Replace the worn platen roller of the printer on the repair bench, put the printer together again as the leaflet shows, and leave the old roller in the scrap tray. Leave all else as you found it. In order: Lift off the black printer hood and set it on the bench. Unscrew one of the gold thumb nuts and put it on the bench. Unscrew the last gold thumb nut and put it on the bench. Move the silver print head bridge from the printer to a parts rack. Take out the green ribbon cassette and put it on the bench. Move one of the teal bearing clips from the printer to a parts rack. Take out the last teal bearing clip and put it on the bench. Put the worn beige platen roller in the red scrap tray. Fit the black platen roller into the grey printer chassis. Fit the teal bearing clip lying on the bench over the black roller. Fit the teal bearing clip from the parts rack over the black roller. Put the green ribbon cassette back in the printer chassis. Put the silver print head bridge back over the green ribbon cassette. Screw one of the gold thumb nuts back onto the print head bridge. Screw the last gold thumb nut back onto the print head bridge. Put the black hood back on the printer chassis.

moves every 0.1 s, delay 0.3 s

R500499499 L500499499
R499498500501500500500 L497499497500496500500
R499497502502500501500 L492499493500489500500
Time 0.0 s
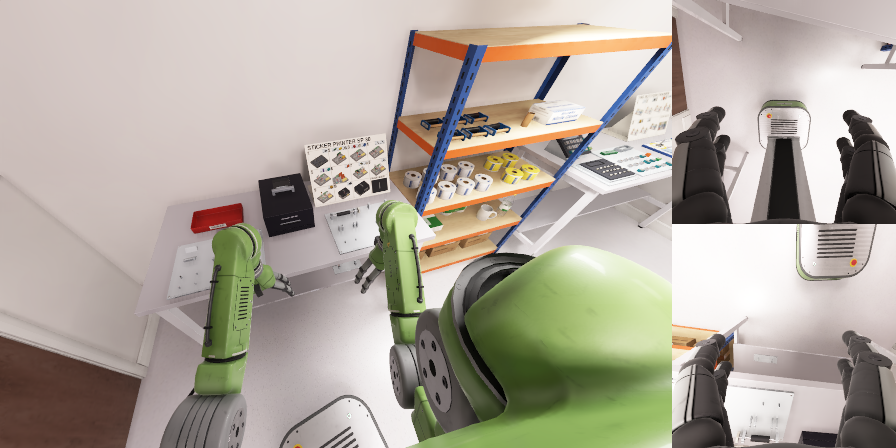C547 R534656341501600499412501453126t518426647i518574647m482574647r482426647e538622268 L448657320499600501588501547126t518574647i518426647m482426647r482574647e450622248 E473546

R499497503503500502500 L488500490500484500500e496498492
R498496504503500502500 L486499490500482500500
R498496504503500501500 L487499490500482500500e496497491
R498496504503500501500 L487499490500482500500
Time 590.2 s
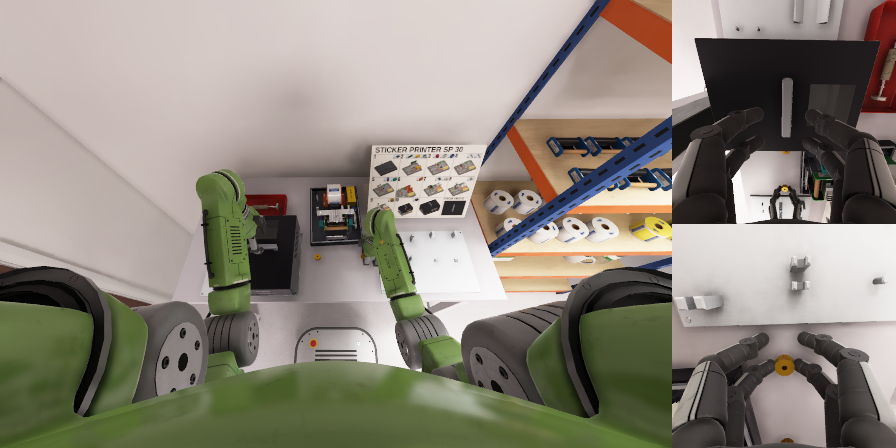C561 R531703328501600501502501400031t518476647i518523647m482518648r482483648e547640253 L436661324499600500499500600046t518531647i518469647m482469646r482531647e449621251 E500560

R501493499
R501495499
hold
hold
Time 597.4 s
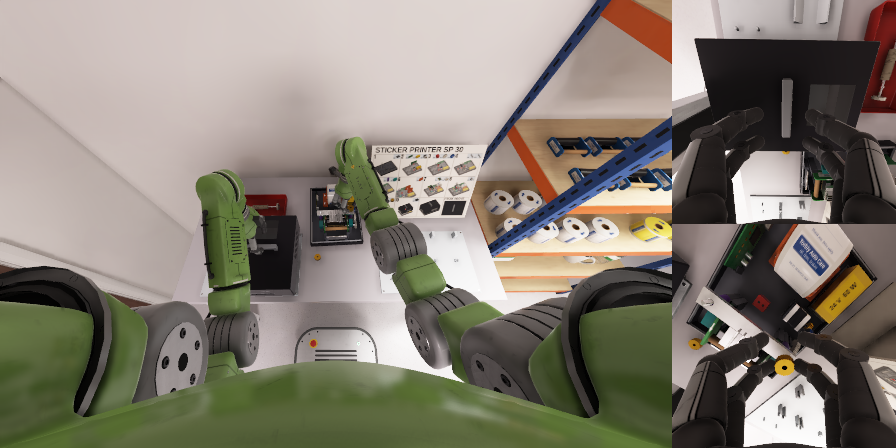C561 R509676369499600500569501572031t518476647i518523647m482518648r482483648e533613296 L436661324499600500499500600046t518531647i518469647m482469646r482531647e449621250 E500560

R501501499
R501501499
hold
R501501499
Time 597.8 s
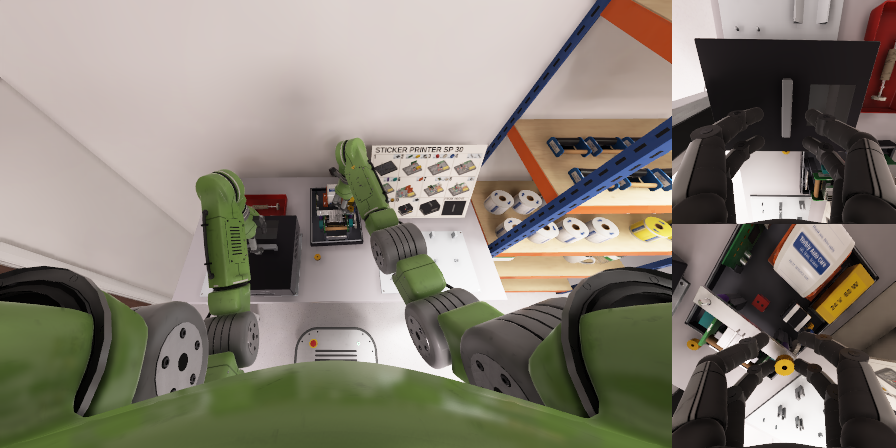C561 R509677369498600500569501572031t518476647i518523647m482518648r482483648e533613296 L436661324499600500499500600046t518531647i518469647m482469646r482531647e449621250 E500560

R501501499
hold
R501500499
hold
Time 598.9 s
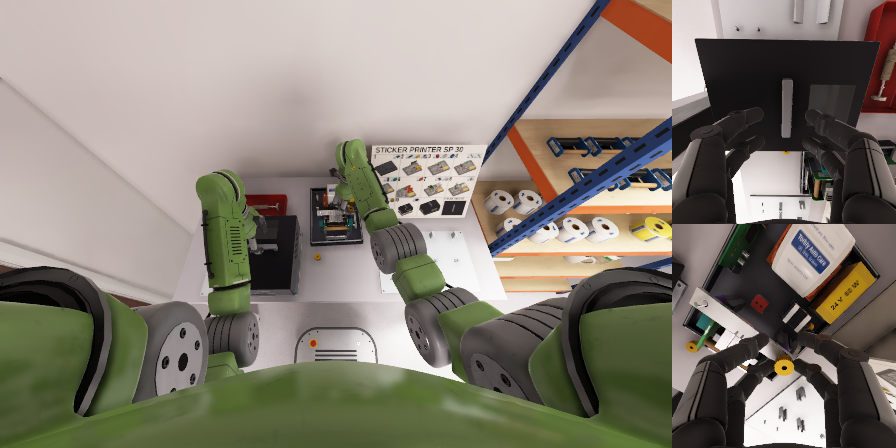C561 R510678370499600500572501569031t518476647i518523647m482517648r482482648e533613296 L436661324499600500499500600046t518531647i518469647m482469646r482531647e449621250 E500560

R503501500501519500500
R503501500500519500500
R503501500500520500500
R503501499500520500500
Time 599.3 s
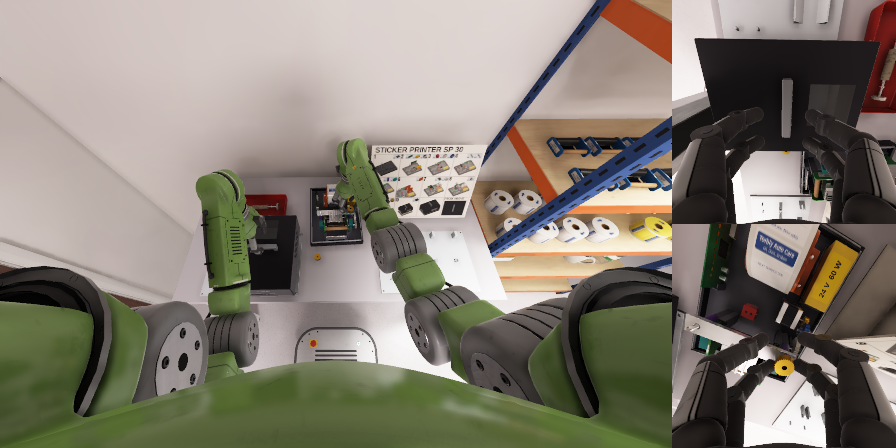C561 R510678370499600500588501547031t518476647i518523647m482518648r482482648e533614296 L436661324499600500499500600046t518531647i518469647m482469646r482531647e449621250 E500560

R503500499500519500500
R503500499500519500500
R503500499500520500500
R503500499500520500500
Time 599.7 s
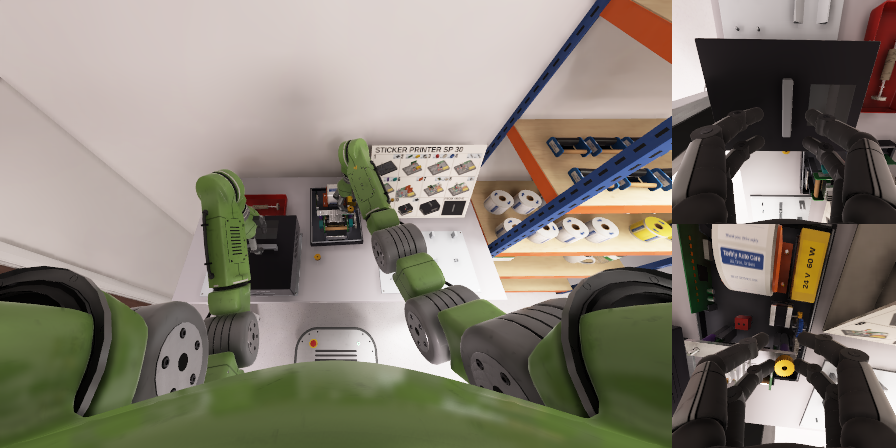C561 R512678371499600501598501520031t518476647i518523647m482518648r482483648e533615297 L436661324499600500499500600046t518531647i518469647m482469646r482531647e449621251 E500560

R503500499500520500500
R503500499500519500500
R503500498500519500500
R503500498501520500500
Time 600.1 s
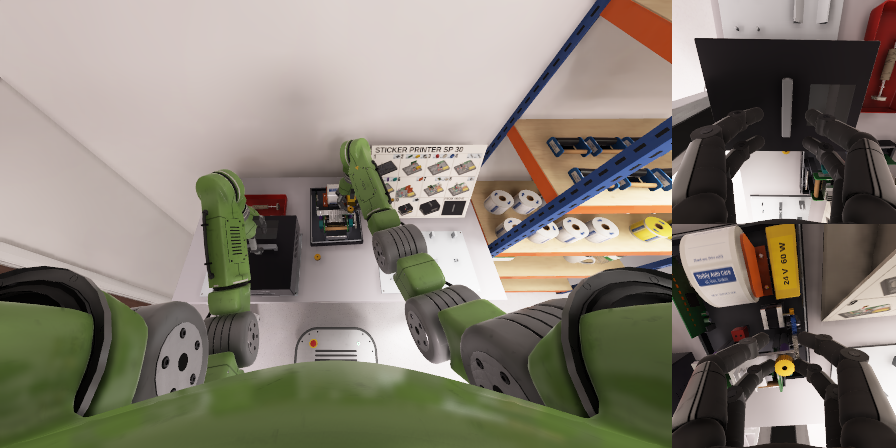C561 R513678371499600501600501492031t518476647i518523647m482518648r482483648e534616297 L436661324499600500499500600046t518531647i518469647m482469646r482531647e449621250 E500560

R503500498501520500500
R503500497500520500500
R502500497500520500500
R502500498500519500500
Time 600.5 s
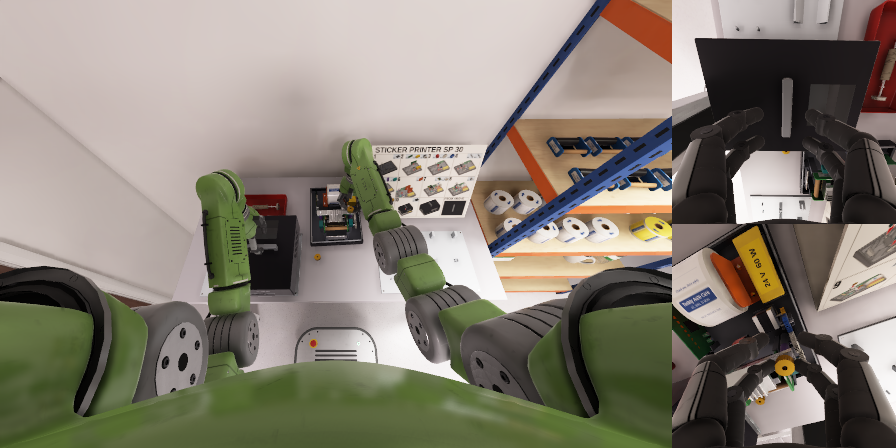C561 R514678370499600501594501465031t518476647i518523647m482518648r482483648e535617296 L436661324499600500499500600046t518531647i518469647m482469646r482531647e449621250 E500560

R502500497500519500500
R502500497500520500500
R502500497500520500500
R501500497500519500500
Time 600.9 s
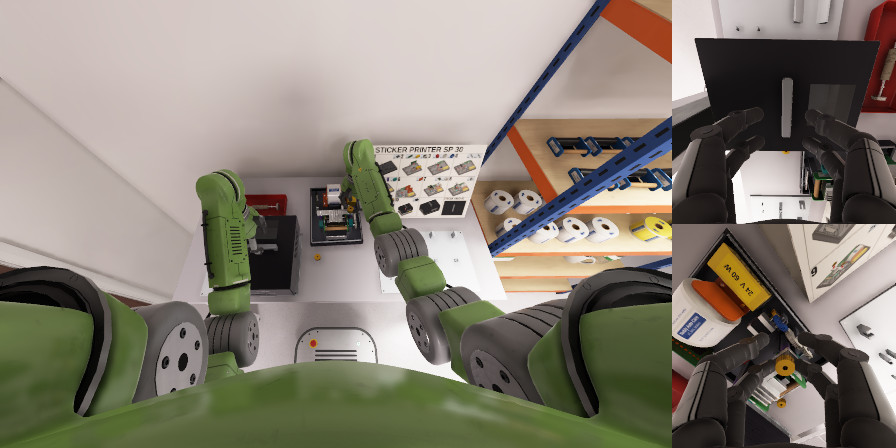C561 R515678370500600501580501440031t518476647i518523647m482518648r482483648e535618295 L436661324499600500499500600046t518531647i518469647m482469646r482531647e449621250 E500560

R501500497500519500500
R501500497500520500500
R501500496500520500500
R501500496500520500500
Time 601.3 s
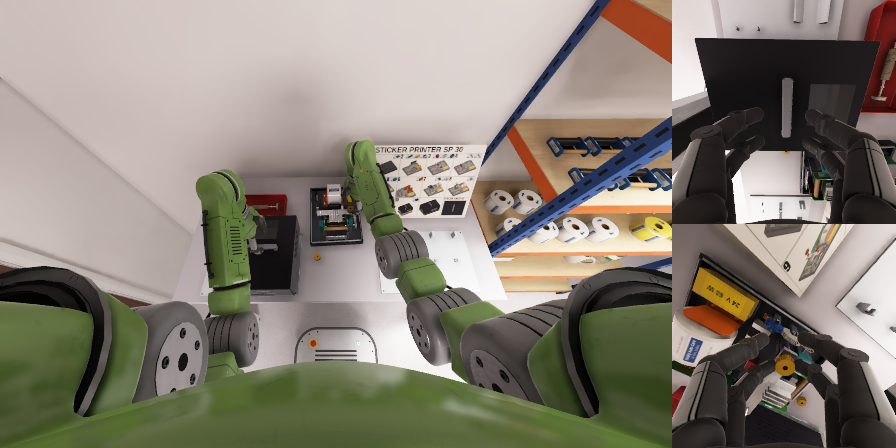C561 R516678369500600501561501420031t518476647i518523647m482518648r482483648e536619295 L436661324499600500499500600046t518531647i518469647m482469646r482531647e449621251 E500560

R501501496500519500500
R501500496500519500500
R500500496500520500500
R500500496500520500500
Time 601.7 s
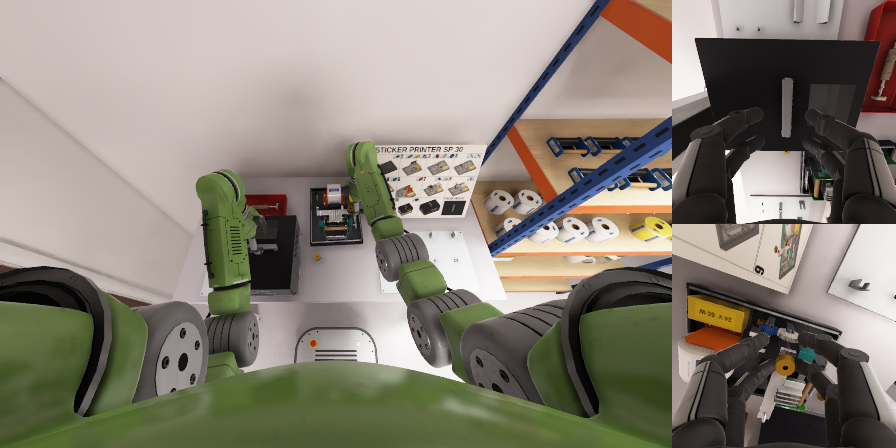C561 R516678368500600501536501407031t518476647i518523647m482519648r482484648e536621294 L436661324499600500499500600046t518531647i518469647m482469646r482531647e449621251 E500560

R499500496500520500500
R499500497500519500500
R499500496500519500500
R499500496500520500500
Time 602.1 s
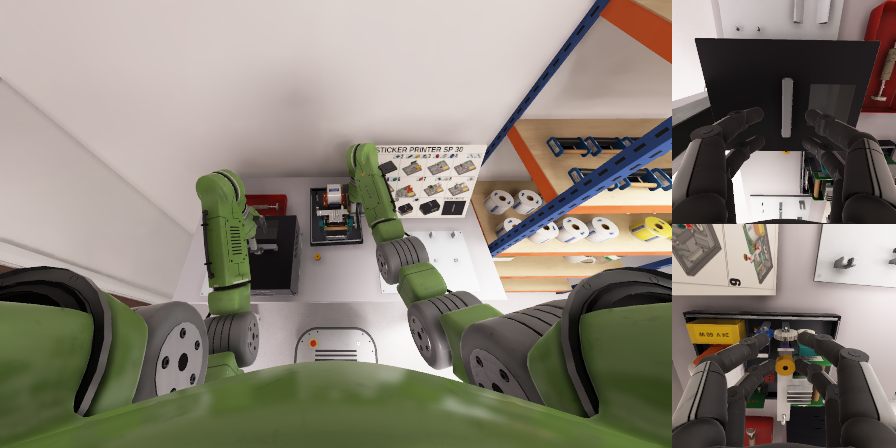C561 R517678367500600501509501400031t518476647i518523647m482519648r482483648e536622292 L436661324499600500499500600046t518531647i518469647m482469646r482531647e449621251 E500560

R498500496500520500500
R498500497500519499500
R498500497500519499500
R498500497500520500500
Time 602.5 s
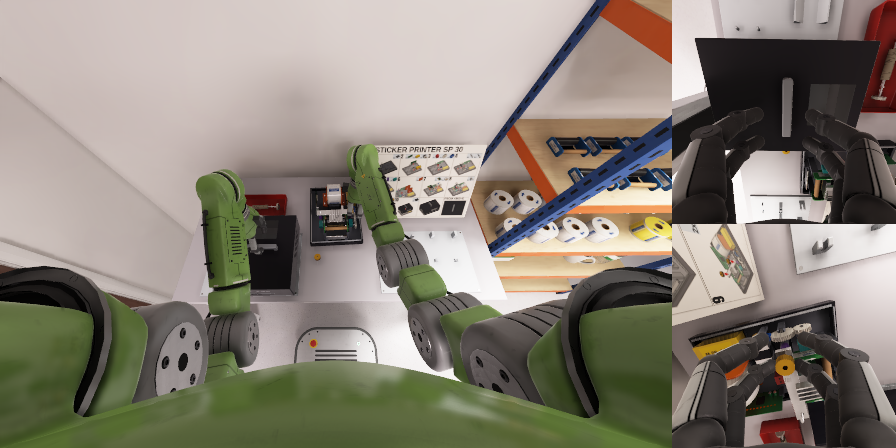C561 R517678366500600500481500402031t518476647i518523647m482519648r482484648e537623291 L436661324499600500499500600046t518531647i518469647m482469646r482531647e449621251 E500560

R498500497500520500500
R498500497500519500500
R498500497500519500500
R497500497500520500500
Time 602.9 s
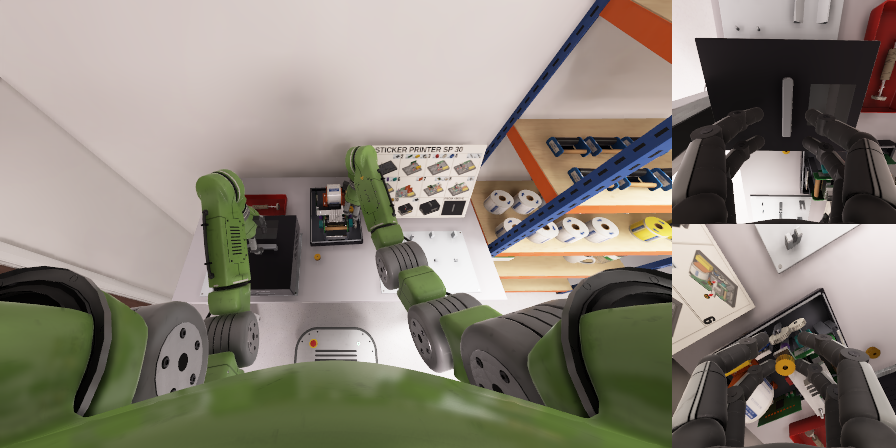C560 R516678365501600500454501411031t518476647i518523647m482519648r482484648e536625291 L436661324499600500499500600046t518531647i518469647m482469646r482531647e449621251 E500560

R497500497500520500500
R497500498500519500500
R497500498500519500500
R497500498500520500500
